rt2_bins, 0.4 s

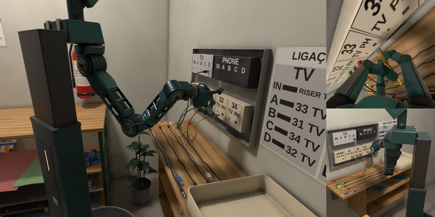R 347 -499 222, 63 -28 -73, -67 27 -69, 25, tips 0 30 107, 14 8 153, -15 8 154. Base. Camera -421 -826 493, 75 60 -30, 63 -78 1

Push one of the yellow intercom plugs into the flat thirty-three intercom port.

0 132 127 129 134 136 128 238 128 128 128 128 128 128 128 128 128 128 128 128
